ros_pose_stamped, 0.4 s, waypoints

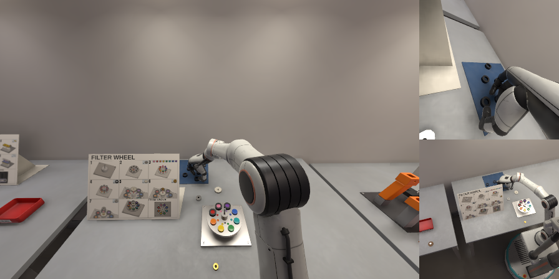R 687 213 21, 0 -1 -100, 75 67 0, 22, tips 24 36 154, 24 97 157, 9 62 105, -14 57 94, -31 56 84. Base. Camera 33 155 629, 88 -2 -47, -3 -100 0
pose: {position: {x: 0.6874, y: 0.2134, z: 0.0206}, orientation: {x: 0.409, y: 0.913, z: -0.002, w: 0.001}}
gripper: {position: 0.0216}
thumb: {thumb_x: 0.0240, thumb_y: 0.0365, thumb_z: 0.1543}
index: {index_x: 0.0241, index_y: 0.0968, index_z: 0.1568}
middle: {middle_x: 0.0089, middle_y: 0.0618, middle_z: 0.1052}
ring: {ring_x: -0.0141, ring_y: 0.0572, ring_z: 0.0939}
little: {little_x: -0.0308, little_y: 0.0560, little_z: 0.0841}
base: {forward: 0.0000, left: 0.0000, turn_left: 0.000}

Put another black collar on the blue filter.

pose: {position: {x: 0.6886, y: 0.2151, z: 0.0007}, orientation: {x: 0.409, y: 0.913, z: -0.002, w: 0.001}}
gripper: {position: 0.0215}
index: {index_x: 0.0241, index_y: 0.0968, index_z: 0.1567}
middle: {middle_x: 0.0088, middle_y: 0.0618, middle_z: 0.1053}
little: {little_x: -0.0305, little_y: 0.0560, little_z: 0.0835}
base: {forward: 0.0001, left: -0.0002, turn_left: 0.000}
